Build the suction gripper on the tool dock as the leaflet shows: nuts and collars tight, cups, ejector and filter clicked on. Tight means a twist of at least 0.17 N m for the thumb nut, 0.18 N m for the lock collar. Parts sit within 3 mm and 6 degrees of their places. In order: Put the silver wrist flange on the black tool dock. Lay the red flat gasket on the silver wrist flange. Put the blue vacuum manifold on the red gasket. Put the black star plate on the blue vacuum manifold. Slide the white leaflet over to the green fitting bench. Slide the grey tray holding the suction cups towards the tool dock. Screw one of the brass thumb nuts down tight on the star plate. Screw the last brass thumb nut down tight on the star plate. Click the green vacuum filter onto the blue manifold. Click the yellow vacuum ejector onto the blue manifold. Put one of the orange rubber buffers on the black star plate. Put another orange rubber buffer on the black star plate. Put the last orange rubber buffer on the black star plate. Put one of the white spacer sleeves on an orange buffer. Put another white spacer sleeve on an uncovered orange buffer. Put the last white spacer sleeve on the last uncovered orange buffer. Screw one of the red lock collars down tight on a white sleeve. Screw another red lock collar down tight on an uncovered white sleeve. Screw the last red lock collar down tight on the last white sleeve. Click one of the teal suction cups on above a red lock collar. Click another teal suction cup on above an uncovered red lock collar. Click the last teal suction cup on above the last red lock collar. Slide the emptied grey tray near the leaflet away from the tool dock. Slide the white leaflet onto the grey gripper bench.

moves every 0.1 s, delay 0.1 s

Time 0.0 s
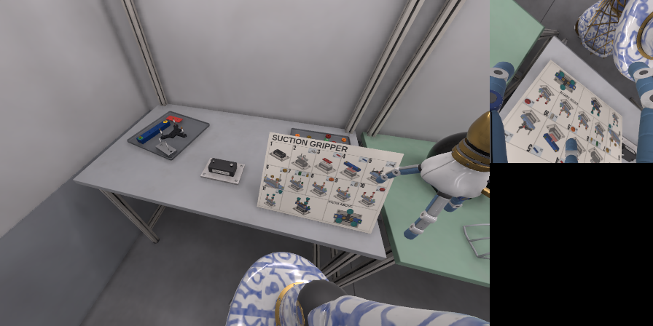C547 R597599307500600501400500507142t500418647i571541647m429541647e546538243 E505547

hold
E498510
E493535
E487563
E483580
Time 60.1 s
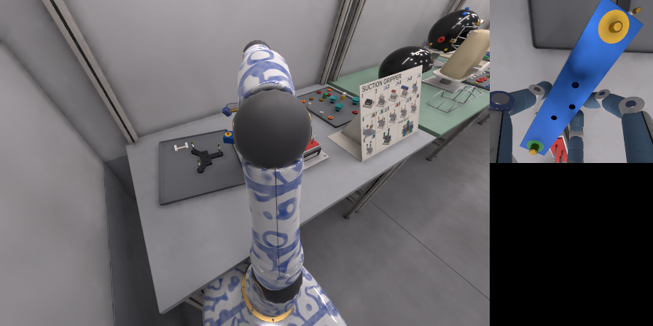C547 R508606379501600498513502599034t500466647i513515642m488516642e507539299 E470547

R532496506499485500500
R533496506499485499500
R533496505500485499500i493488495m506487495e500503511
R532495506500486500500
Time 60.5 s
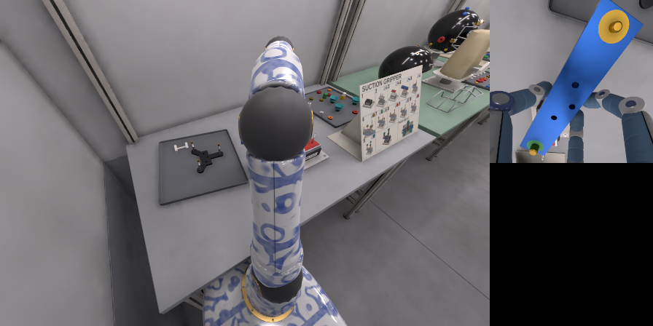C547 R523605382502600498490502599034t500466647i513515642m488516642e509540303 E470547

R533496507499486500500
R535498508500487500500
R534499508500488500500
R533499508500488499500
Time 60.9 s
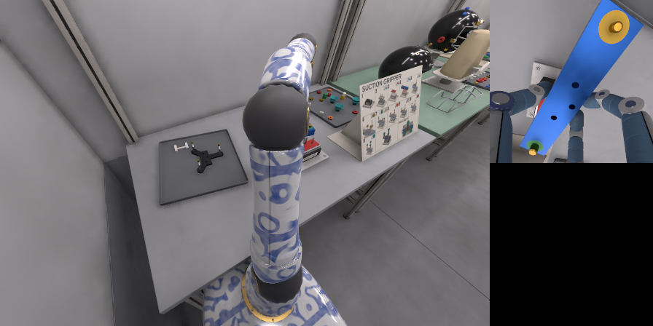C547 R540604385501600498468503595034t500466647i513515642m488515642e511543311 E470547

R534500509500489499500
R533501509500490500500
R532502510500491500500
R530504510501492500500
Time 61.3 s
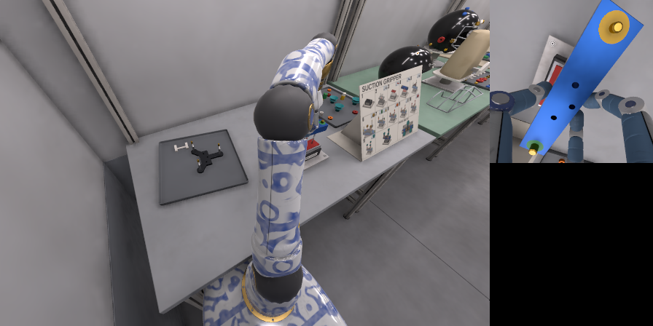C547 R554605390501600498453503588034t500466647i513515642m488515642e516548320 E470547

R520507507501495500500
R509508504500498499500
R503504502
hold
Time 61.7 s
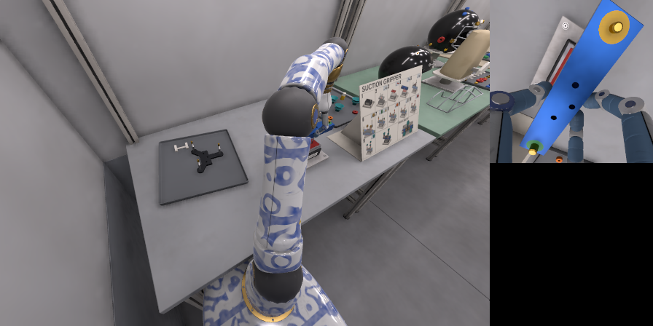C547 R560609392502600498449503586034t500466647i513515642m488515642e519550323 E470547

hold
hold
R500499500499500499500
R500500499499500498500
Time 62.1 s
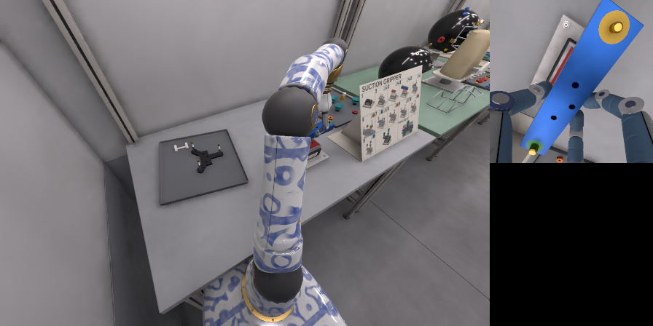C547 R560609392502600498449503586034t500466647i513515642m488515642e519550323 E470547

R500500500499501498500
hold
R500500500
R499500499
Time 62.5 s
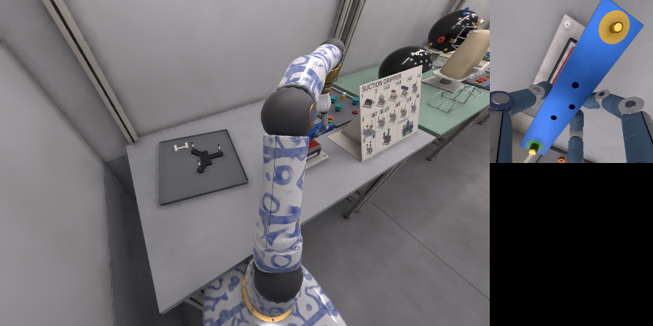C547 R561609392504600497450505586034t500466647i513515642m488515642e518550324 E470547

R499500499
R500500500
R500501500
R500502500
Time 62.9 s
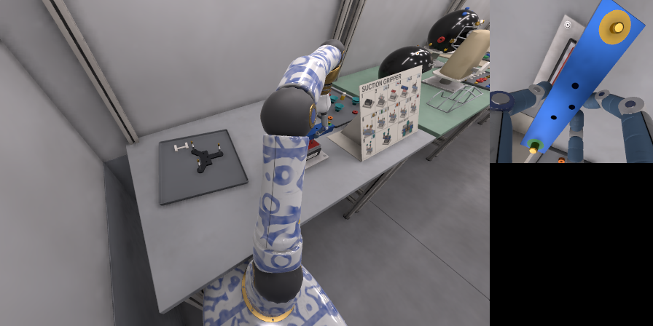C547 R561610392504600497450505586033t500465647i513515642m488515642e518550324 E470547

R500502500
R500502500
R500502500
R500502500
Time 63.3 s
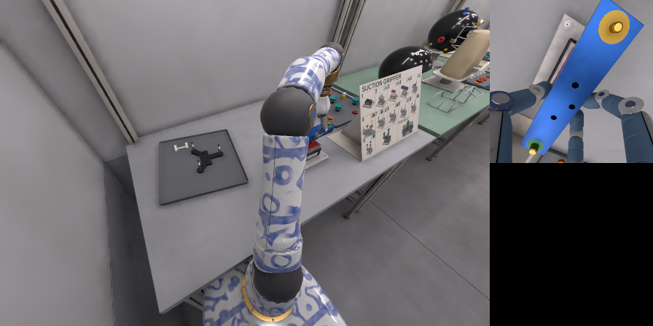C547 R561612392504600497450505586033t500465647i513515642m488515642e518550324 E470547

hold
R500499500
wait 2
R500500500
R499501500
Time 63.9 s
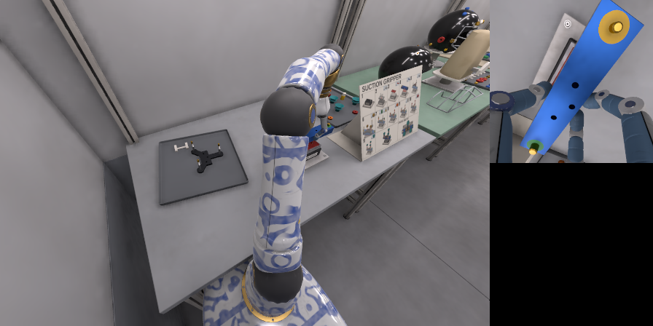C547 R561612392504600497450505586033t500465647i513515642m488515642e518550324 E470547

R499501500
R500501500
R500502500
R500502500
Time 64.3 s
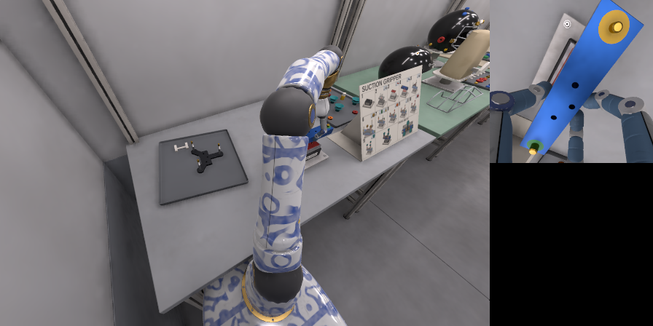C547 R561613392504600497450505586033t500465647i513515642m488515642e518550324 E470547

R500502500
R500503500
R500505500
R500505499
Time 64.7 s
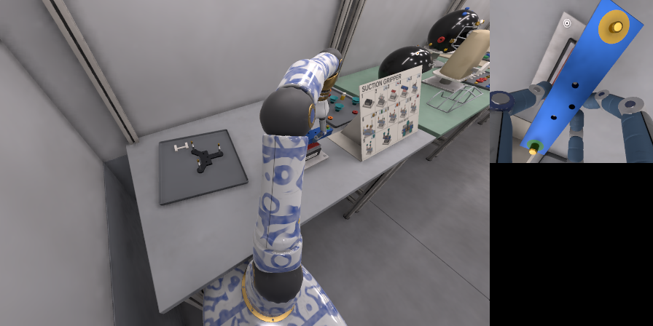C547 R561615392504600497450505586033t500465647i513515642m488515642e518550324 E470547

R500506499
R499506500
R499506500
R500505500
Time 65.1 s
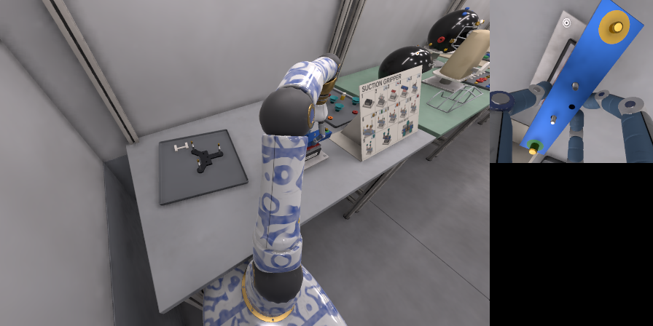C547 R561618392504600497450505586033t500465647i512515642m488515642e518550324 E470547

R500504500
R499503500
R499502500
R500502500
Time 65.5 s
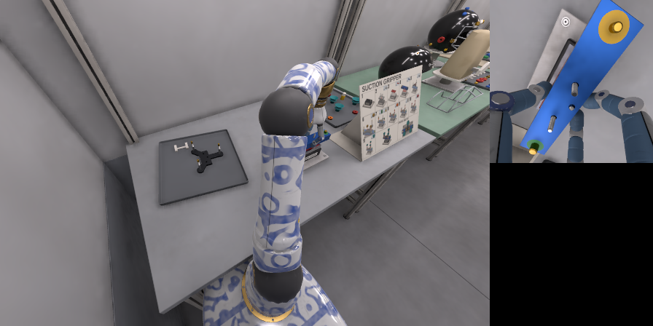C547 R561621392504600497450505586033t500465647i512515642m488515642e517551325 E470547

R500501500
R500501500
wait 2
R500503500t500512497i497494498m503494498
Rt500501500i499500500m501500500
R500502500t500499500i501500500m499500500
Rt500498500i502500500m498500500
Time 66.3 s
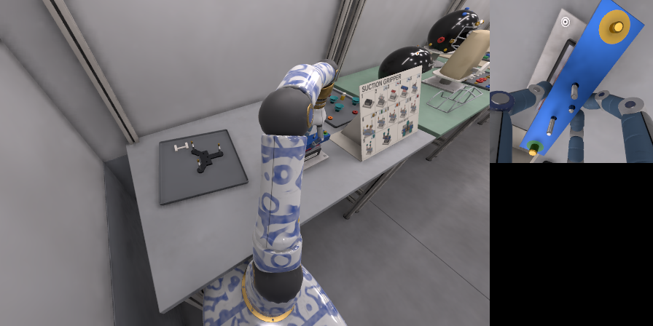C547 R561622392504600497450505586035t500464647i512516642m489517642e517551325 E470547

Rt500498499i503500500m497500500
Rt500498500i504501501m496501501
Rt500492499i516505503m483506503
Rt500489500i526510504m474510504
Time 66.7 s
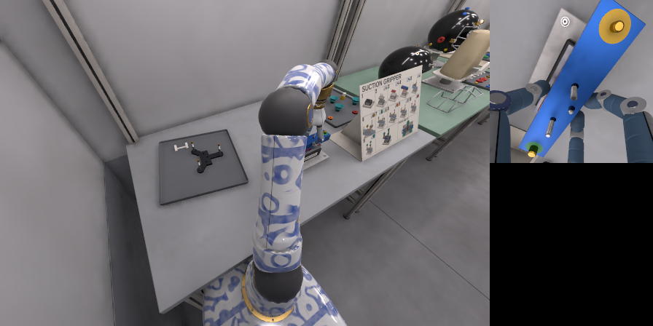C547 R561622392504600497450505586039t500462647i514517642m486517642e517551325 E470547

Rt500492500i522506504m478506504
Rt500498500i513502502m487502502
Rt500502500
Rt500502500
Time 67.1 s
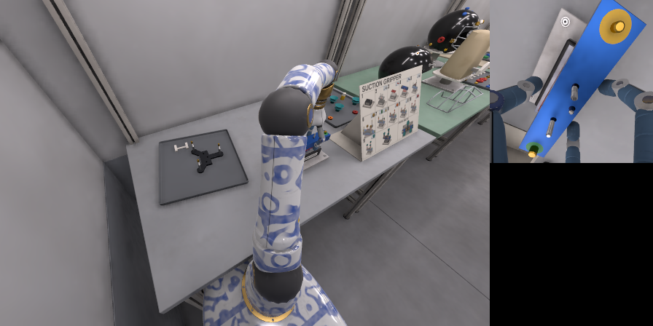C547 R561622392504600497450505586075t500453646i538523646m462524646e517551325 E470547

Rm499499500
Ri501500500
R500497500
R500492501
R501486501501500500500
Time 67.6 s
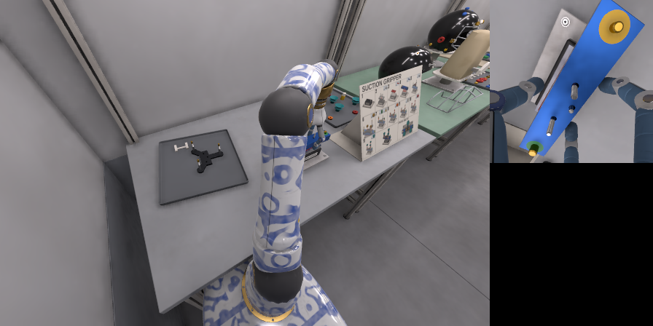C547 R561620392504600497450505586075t500454647i539523646m461523646e518551325 E470547

R501481500502500501500
R500483500
R500492500501500501500
hold
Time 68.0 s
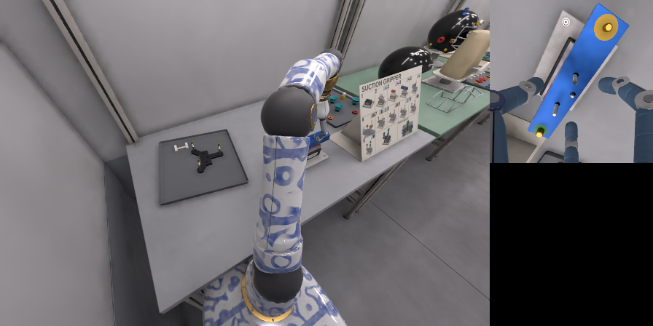C547 R561614392503600499450503586075t500454647i539523646m461523646e518550323 E470547

hold
hold
R497490500500500501500t500497500i503502500m497502500
R491481499501501501500i503501500
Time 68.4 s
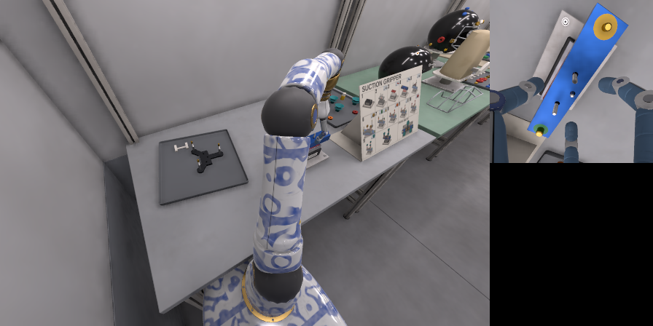C547 R560613392502600499450502586076t500454647i540523646m460523646e519549323 E470547

R479483498501503501500t500492500i507504500m493504500
R466489498501505501500t500498500i502501500m498501500
R460494497500506501500t500494500i506503500m494503500
R459496497500506500500t500498500i502501500m498501500
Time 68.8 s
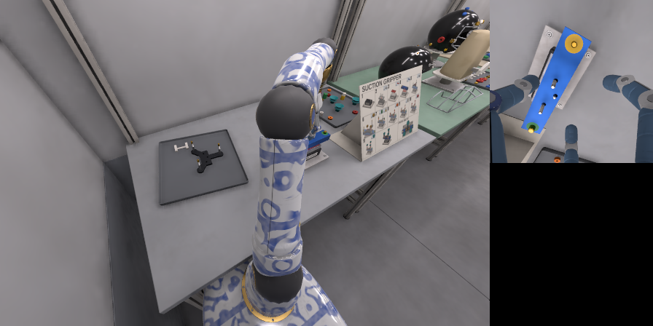C547 R547607391501600501455500590086t500449647i544525646m456525647e514546317 E470547

R459498497500507500500t500492500i507504500m493504500
R458500497500507500500t500498500i502501500m498501500
R458501497500507501500t500493500i506504500m494504500e485497491
R458501498500508501500t500498500i502501500m498501500
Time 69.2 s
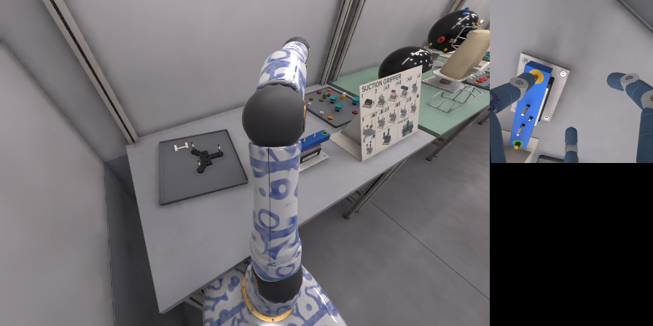C547 R532607390502600501464500593097t500443647i549528647m451528647e510544312 E470547

R457502498499508501500t500493500i506504500m494504500
R457502498499508500500t500499500i501501500m499501500
R457503497500508500500t500494500i505503500m495503500
R457503495500507501500t500499500i501501500m499500500
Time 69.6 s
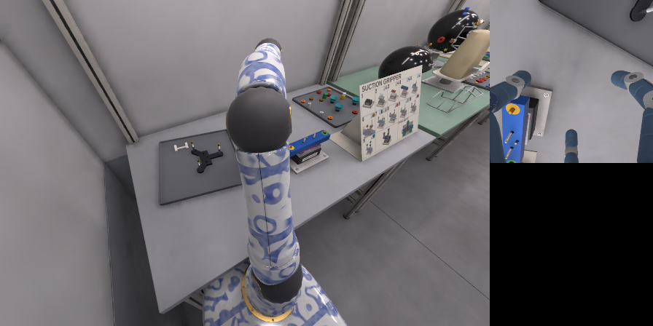C547 R513608389502600500476500597107t500438647i553531647m447531647e504543309 E470547

R459503495500507501500t500494500i506503500m494503500
R458503497500508500500t500499500i501501500m499501500
R457504497500508500500t500494500i506503500m494503500
R458505498500508501500t500499500i501501500m499501500
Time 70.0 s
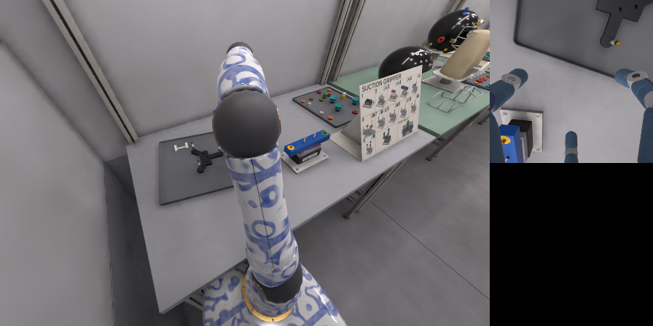C547 R494609387502600500488500599115t500434647i557533647m443533647e500543307 E470547

R460506498500508501500t500494500i506503500m494503500
R459506498500507501500t500492500i509505500m491505500
R459507498500507501500t500487500i512507500m488507500
R460511499500507500500t500491500
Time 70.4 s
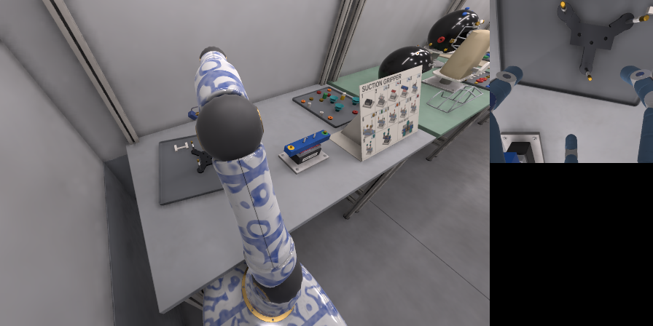C547 R476612386501600500499500600133t500426647i565538647m435537647e494545307 E470547

R461516499500507500500t500495500
R466520498500506501500
R475518499500504501500
R485512500500503500500
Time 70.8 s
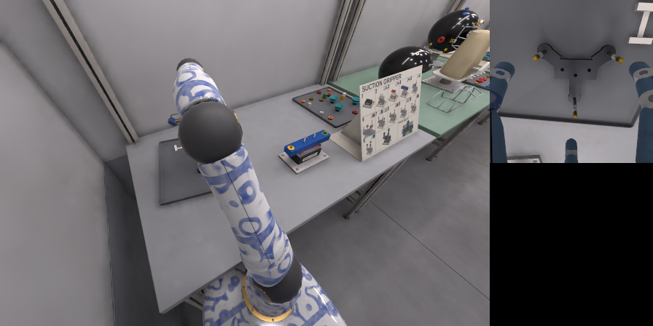C547 R460619385501600499509500600142t500418647i571541647m429541647e486549309 E470547

R493506501
hold
hold
hold
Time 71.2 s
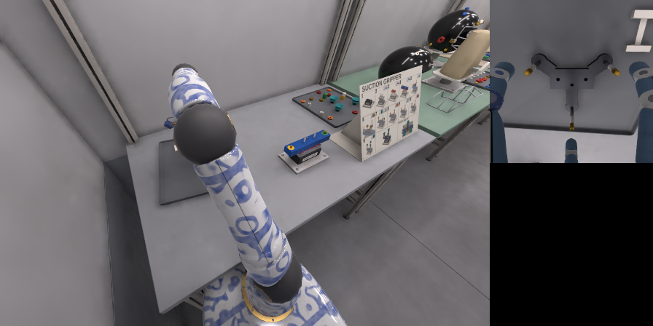C547 R457622386502600499511501599142t500419647i571541647m429541647e483550310 E470547

R501502500
R501505501
R501508501
R500510500
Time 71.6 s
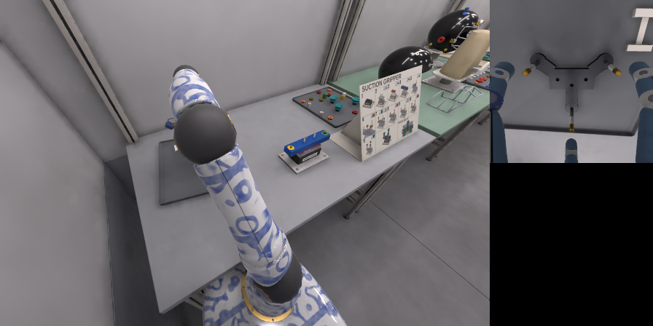C547 R458624386502600499511500599142t500419647i571541647m429541647e483550310 E470547

R500509500
R500508501
R501507500
R501505500
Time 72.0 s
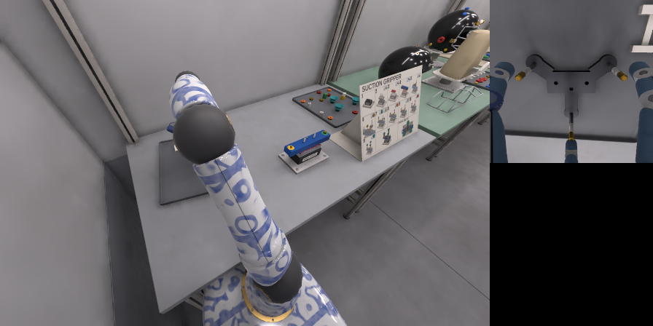C547 R458627386502600499511501599142t500419647i571541647m429541647e483551311 E470547

R500502500
hold
Rt500502500i497498500m503499500
R500500500t500508500i492495500m508496500
Rt500511500i490494500m510494500
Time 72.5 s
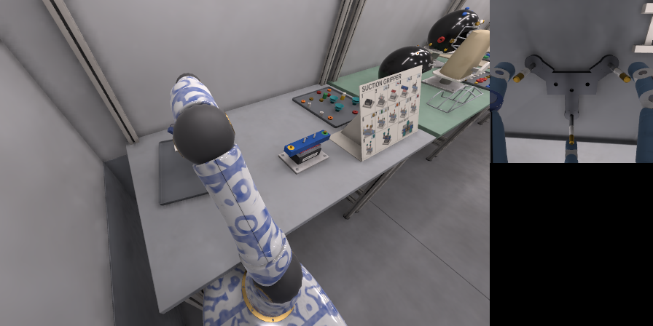C547 R458628386502600499511500599141t500422647i568539647m432539647e483551311 E470547

Ri496498500m506496500
Rt500501501i497498502m501499501
Rt500503503i492494504m506496504
Rt500506503i488492505m511494505
Rm511494504
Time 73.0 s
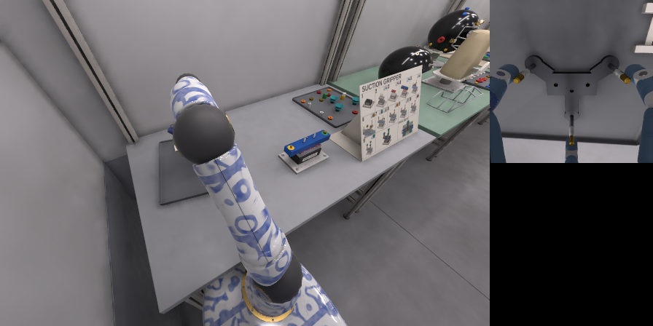C547 R458628386502600499511500599137t500424647i566539647m434538647e483551311 E470547

Rm510495503
Ri489493503
Rt500507502
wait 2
R500499500
R500496500
R499493500
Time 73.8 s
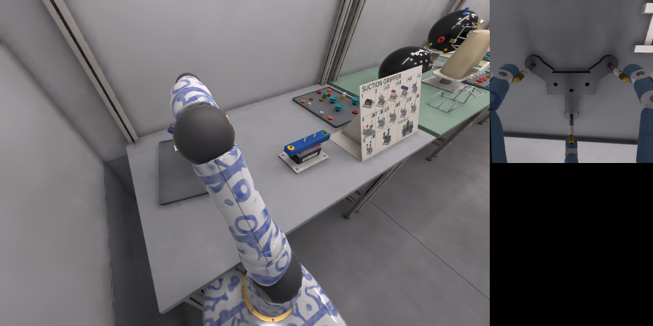C547 R458628386502600499511501599136t500424648i566538648m435538648e483551311 E470547

R500490500
R500489499
R501488499
R500491500
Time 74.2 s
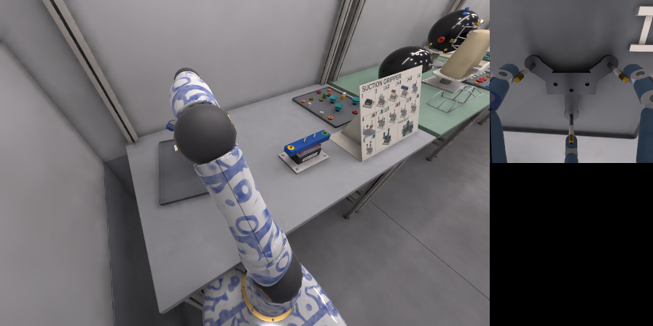C547 R458624386501600499511500599136t500423648i566538648m435538648e484550310 E470547

hold
hold
hold
R504492500500498500500
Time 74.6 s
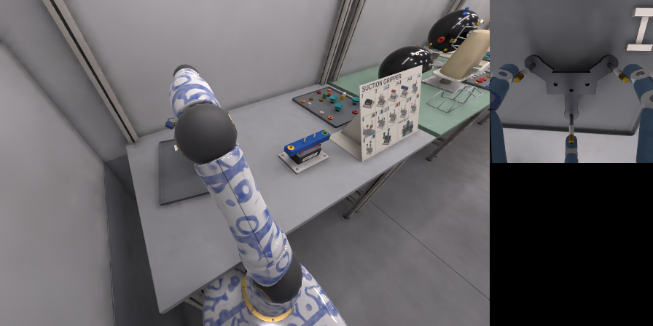C547 R458623386502600499511500599136t500424648i566538648m435538648e484550310 E470547

R508484501500496500500
R514477501500493501500
R518475500500491500500
R522476500500489500500
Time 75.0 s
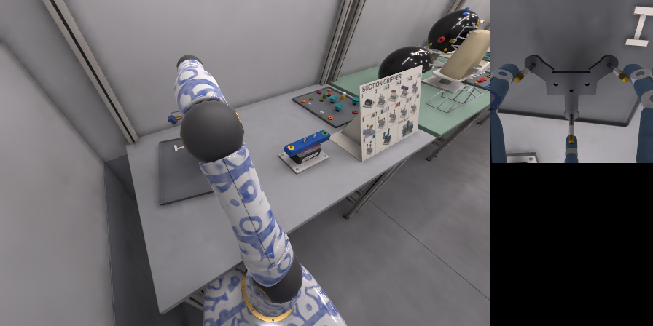C547 R462615386501600500503500600136t500423648i566538648m435538648e487549310 E470547

R524479501500487500500
R526482501500486500500
R527485501500486500500
R528487502500486499500
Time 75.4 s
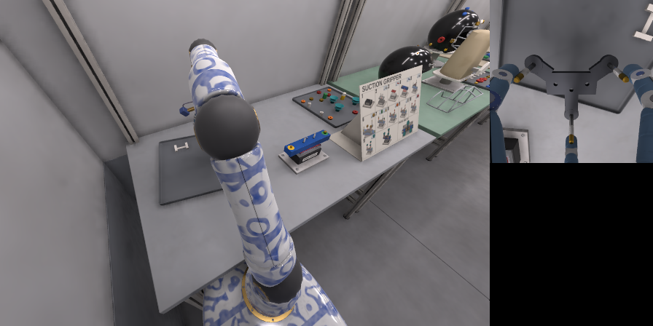C547 R473607386501600500483500599136t500423648i566538648m435538648e493546308 E470547

R527488503500486499500t500508502i490492503
R527489502500486500500
R527490501500486500500
R527492501500486499500
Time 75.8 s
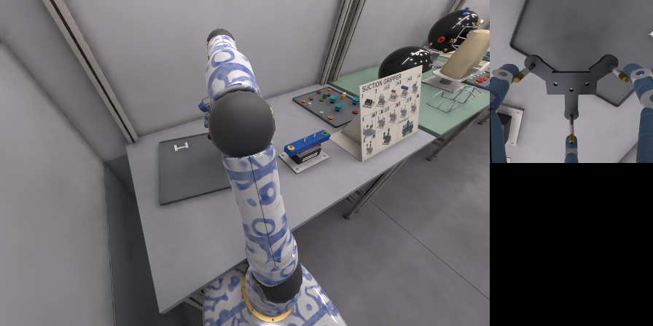C547 R487601388501600501460500591136t500423648i566537648m435538648e499544308 E470547

R526493501500486499500
R527494501500486500500
R528494501500486500500
R529495501500486499500
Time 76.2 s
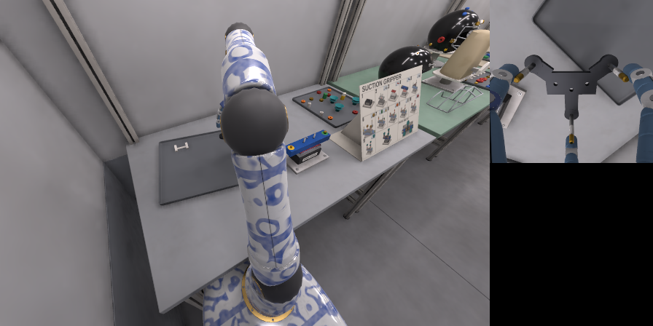C547 R497599388501600501443500582136t500423648i566537648m435538648e502543307 E470547

R529496501500486499500
R529497501500486500500
R529497501500486500500
R527496500500486500500
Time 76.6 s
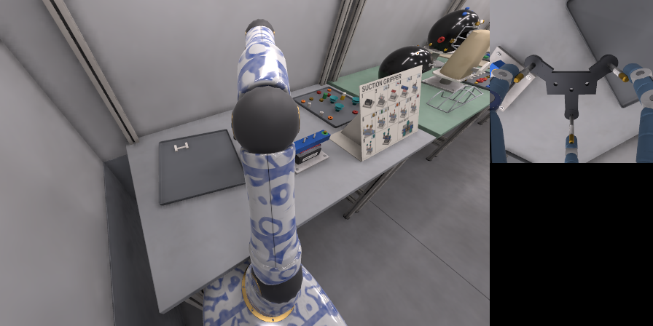C547 R510598389501600501426500568136t500423648i566537648m435538648e506542308 E470547

R527496500500486499500
R528497500500486499500
R529497500500485500500
R529497500500485500500i489494503m508495502e504502505
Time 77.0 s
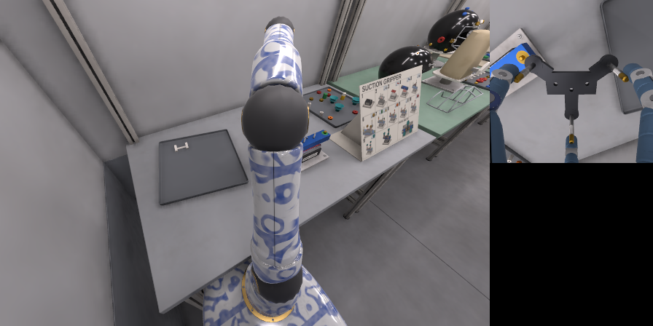C547 R523597389501600501413500550136t500423648i566537648m435538648e510542309 E470547

R529498501500486499500
R530498501500486499500
R532497500500486500500
R532498499500487500500
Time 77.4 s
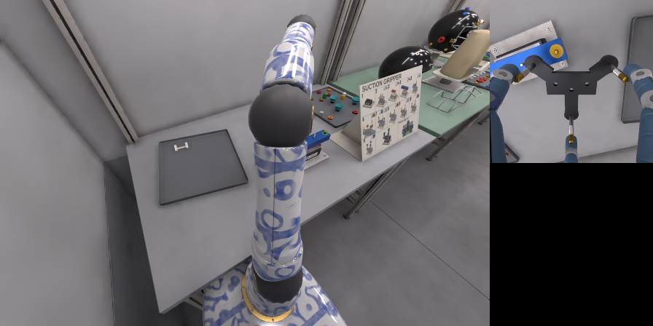C547 R538595389500600501404500527136t500424648i566538648m435537648e514544312 E470547

R533498499500487499500
R532498499501488499500
R532499499501489500500
R532501500500489500500
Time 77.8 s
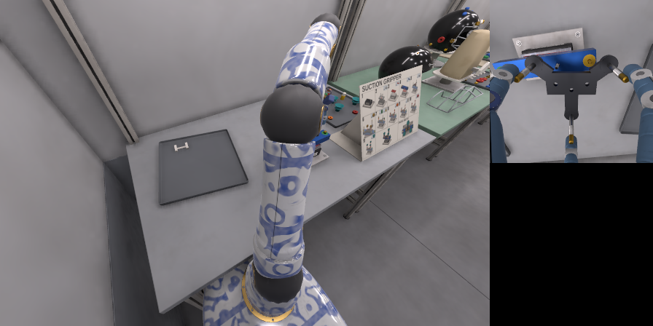C547 R552595389500600502400499508136t500424648i566538648m435537648e519545316 E470547

R531504501500491500500
R521506501501495499500
R511507501501498499500
R503505501
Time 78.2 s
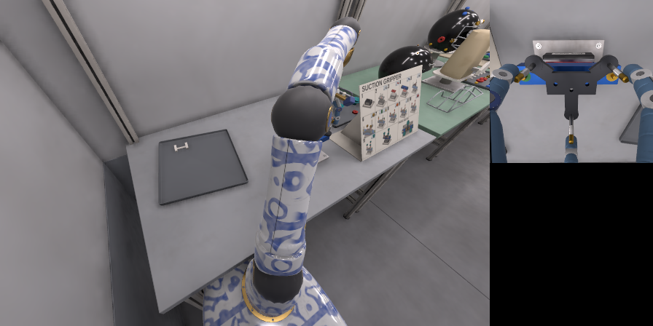C547 R561597389500600502400500499136t500424648i566538648m435537648e522547318 E470547

R501502501500500500500
hold
hold
R500500501
R501500501500500499500
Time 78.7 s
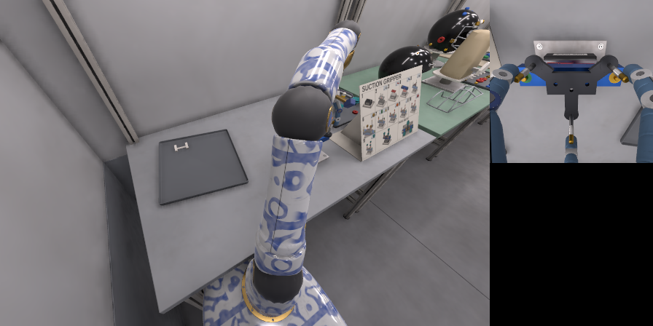C547 R562599390500600502400500499136t500424648i566538648m435537648e523547319 E470547

R501501501
hold
R499501501i490492503
R499501501
